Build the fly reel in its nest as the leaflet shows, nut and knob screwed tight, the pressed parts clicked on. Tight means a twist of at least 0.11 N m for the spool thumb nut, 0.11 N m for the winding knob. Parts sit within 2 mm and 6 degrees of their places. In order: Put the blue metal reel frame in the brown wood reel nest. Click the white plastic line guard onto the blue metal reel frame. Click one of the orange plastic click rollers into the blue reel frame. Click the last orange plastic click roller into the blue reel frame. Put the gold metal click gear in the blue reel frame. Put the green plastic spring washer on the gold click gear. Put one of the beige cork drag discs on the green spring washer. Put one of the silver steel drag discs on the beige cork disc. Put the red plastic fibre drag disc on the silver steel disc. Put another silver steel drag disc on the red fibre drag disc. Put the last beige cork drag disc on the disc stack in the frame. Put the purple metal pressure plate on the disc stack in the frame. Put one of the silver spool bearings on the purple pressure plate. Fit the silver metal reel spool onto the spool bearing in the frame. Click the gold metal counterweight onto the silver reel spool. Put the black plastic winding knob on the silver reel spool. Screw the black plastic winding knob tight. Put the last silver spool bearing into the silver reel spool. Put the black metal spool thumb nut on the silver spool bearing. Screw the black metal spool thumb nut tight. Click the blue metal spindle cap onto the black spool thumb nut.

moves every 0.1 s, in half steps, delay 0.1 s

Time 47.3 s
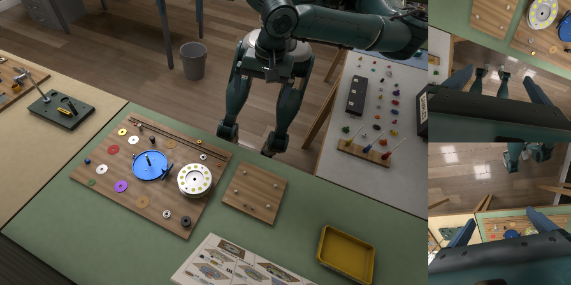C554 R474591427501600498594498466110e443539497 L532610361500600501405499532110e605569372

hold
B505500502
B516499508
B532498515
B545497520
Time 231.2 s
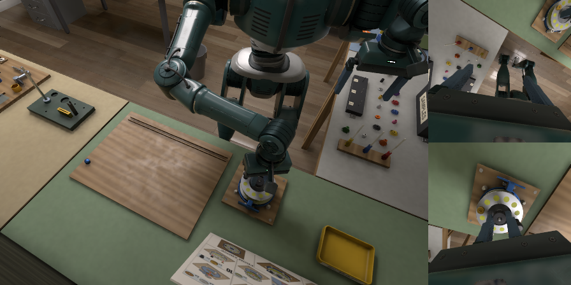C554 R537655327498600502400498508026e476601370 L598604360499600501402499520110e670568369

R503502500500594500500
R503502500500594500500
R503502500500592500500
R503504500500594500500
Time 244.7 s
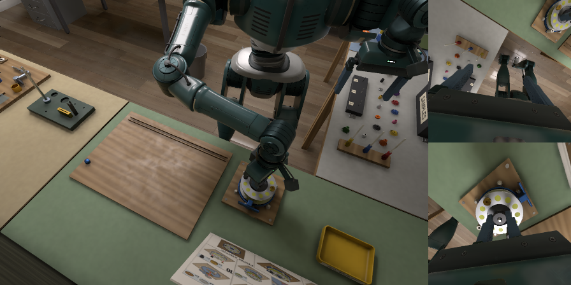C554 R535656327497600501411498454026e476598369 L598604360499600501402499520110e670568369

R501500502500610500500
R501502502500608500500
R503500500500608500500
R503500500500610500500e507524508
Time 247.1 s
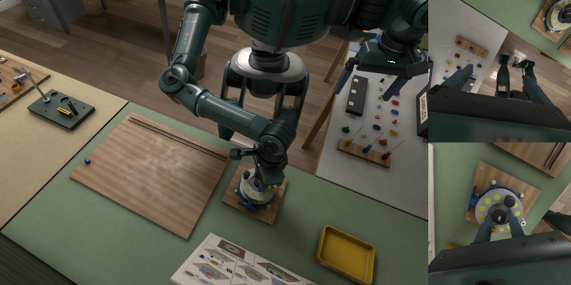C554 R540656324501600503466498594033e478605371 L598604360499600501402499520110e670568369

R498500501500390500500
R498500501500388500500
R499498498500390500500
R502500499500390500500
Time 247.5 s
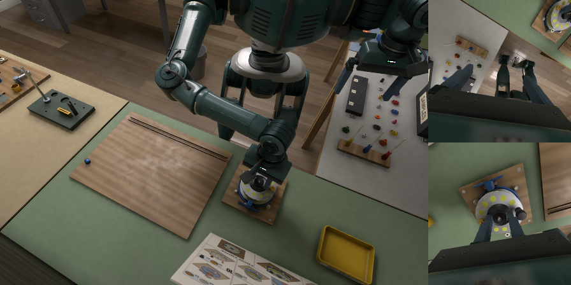C554 R538656327498600502408498539033e476601370 L598604360499600501402499520110e670568369

R500500500500388500500
R500500500500388500500
R500500500500390500500
R500500500500390500500
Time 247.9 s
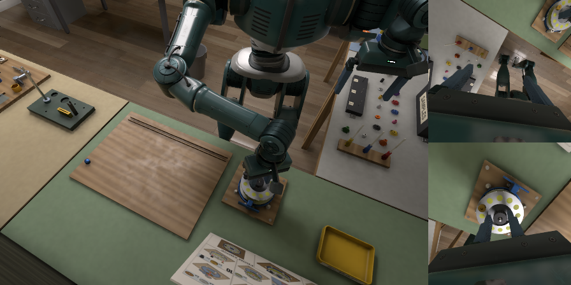C554 R536656328497600500410497457033e476597369 L598604360499600501402499520110e670568369

R500500500500392500500
R500500500500388500500
R500500500500390500500
R499498498500390500500
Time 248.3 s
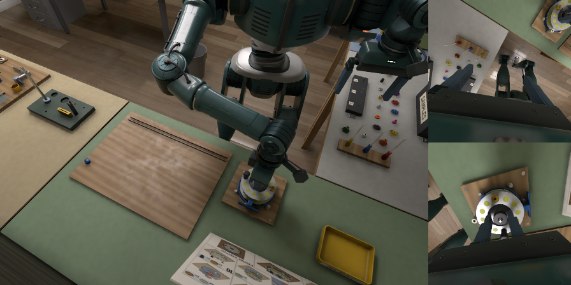C554 R533656326498600498471497404033e475594368 L598604360499600501402499520110e670568369

R500500500501390502500e502496499
R500500500501390502500
R500500500500388500500
R500500500500388500500
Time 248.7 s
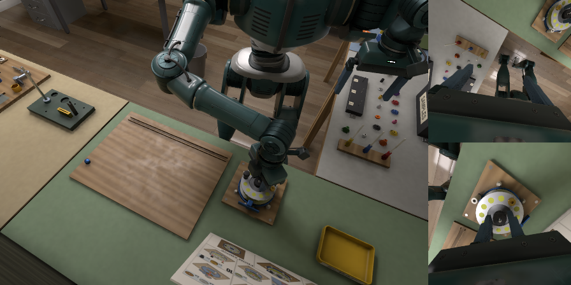C554 R532656323499600497552498414033e475593368 L598604360499600501402499520110e670568369

R500500500502390499500
R500500500502390499500
R500500500500394500500
R500500500500410500500
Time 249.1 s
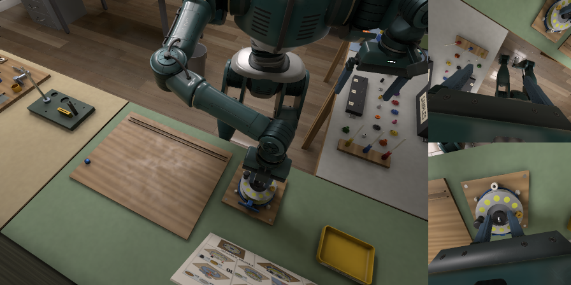C554 R534656321502600498598498478033e475591367 L598604360499600501402499520110e670568369

R500500500500434500500
R500500500500466500500
hold
hold
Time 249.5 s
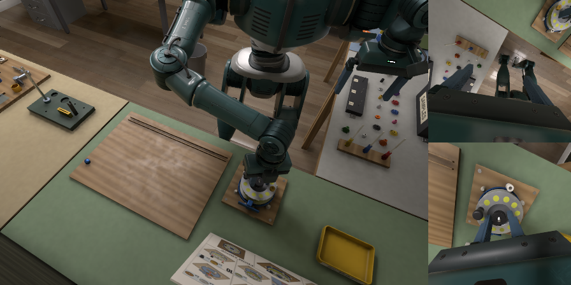C554 R535656321503600498600498509033e475590367 L598604360499600501402499520110e670568369

R500500500500500500481
hold
hold
hold
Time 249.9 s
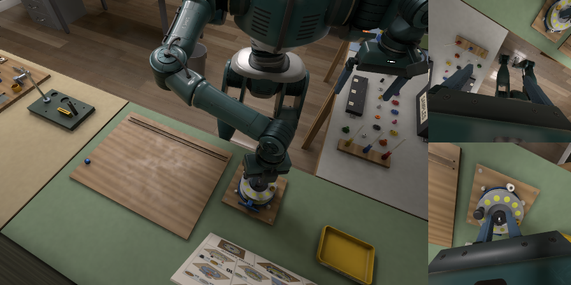C554 R535656320502600498600498509027e475590367 L598604360499600501402499520110e670568369

R501500502500502500500
R503500500500520500500
R503500500500546500500
R503500500500576500500
R501500502500598500500
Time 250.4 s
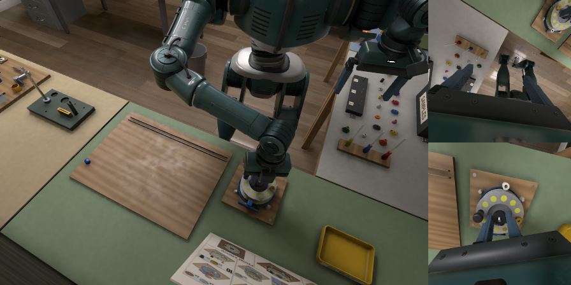C554 R534656321502600498597498477027e475590367 L598604360499600501402499520110e670568369

R501500502500608500500
R503500500500610500500
R503500500500610500500
R503500500500610500500
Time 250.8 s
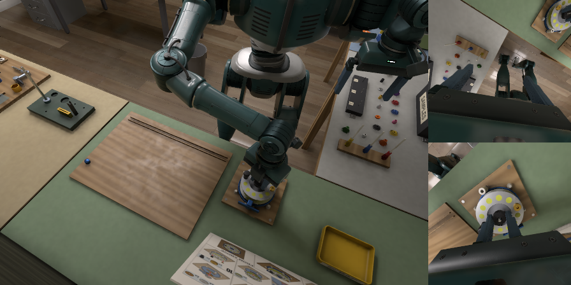C554 R532656323499600497551498414027e475592368 L598604360499600501402499520110e670568369

R501500502500610500500
R501500502500610500500
R503500500500612500500
R503500500500612500500e502522506
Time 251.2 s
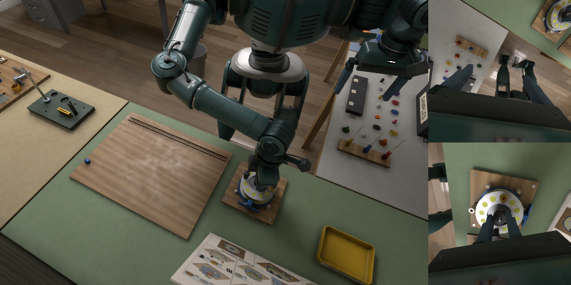C554 R533656326497600499471498404027e476594368 L598604360499600501402499520110e670568369

R503500500500612500500
R503500500499610498500
R503500500499610498500
R503500500500610500500
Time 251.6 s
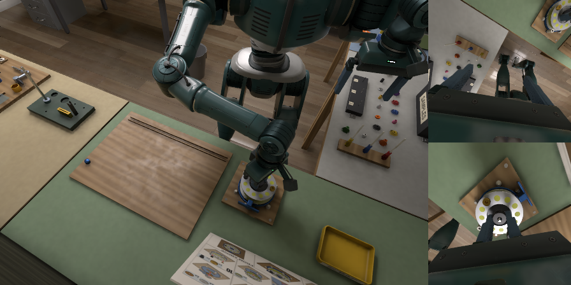C554 R535656328497600501410498456027e476598369 L598604360499600501402499520110e670568369

R503500500500604500500
R503500500500590500500
R503500500500570500500
R501500502500552500500
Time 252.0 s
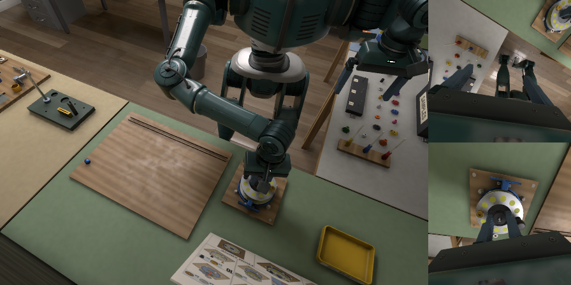C554 R538656327498600502402497521027e476601370 L598604360499600501402499520110e670568369

R501500502500538500500
R503500500500534500500
R503500500500536500500
R503500500500536500500
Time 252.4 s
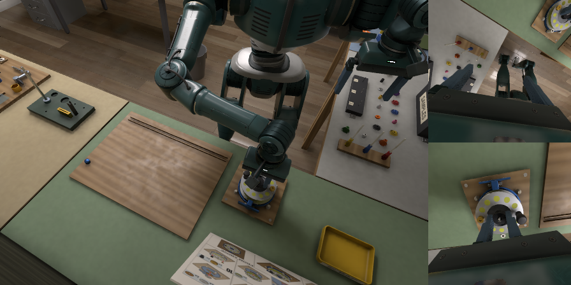C554 R538656326499600503412498547027e477602370 L598604360499600501402499520110e670568369

R503500500500528500500
R503500500500520500500
R503500500500514500500
R503500500500512500500
